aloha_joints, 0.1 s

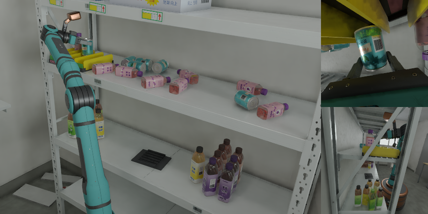R joints -53 17 57 -73 91 74, 682 467 635, 80 -53 -28, 55 84 0, 66. Base. Camera -874 -625 1043, 85 33 -40, 38 -92 5
[-0.925, 0.292, 0.996, -1.283, 1.587, 1.283, 0.60, 0.000, 0.000, 0.000]

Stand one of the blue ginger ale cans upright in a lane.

[-0.878, 0.322, 0.967, -1.274, 1.540, 1.271, 0.50, 0.000, 0.000, 0.000]
